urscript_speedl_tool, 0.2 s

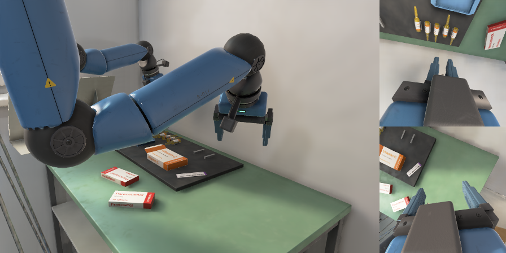R 128 203 636, 15 84 52, 96 0 -27, 94. L -114 232 1187, 28 93 24, -63 -1 77, 21. Base. Camera 405, 1 28 96, 100 -2 0

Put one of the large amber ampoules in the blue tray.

speedl(in_tool([-0.050, 0.000, 0.077, 0.00, 0.00, 0.00]), a=5) # right
rq_move(0) # right
speedl(in_tool([0.031, 0.002, 0.080, 0.00, 0.00, 0.00]), a=5) # left
rq_move(198) # left
set_base([0.000, 0.000, 0.00])
